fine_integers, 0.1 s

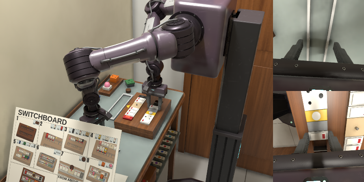R 248 -57 86, -1 0 -100, 100 1 -1, 44. L 419 214 56, -1 0 -100, 29 96 -1, 74. Base. Camera -171 1081 935, 35 -77 -53, -91 -40 -1
24827,-5744,8593,-22087,-22302,151,4371,41905,21433,5602,-4648,-31026,79,7371,0,0,0

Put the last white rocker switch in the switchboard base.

24821,-5832,7852,-22109,-22307,201,3384,41931,21400,5594,-4647,-31022,59,7371,-3,-4,-1
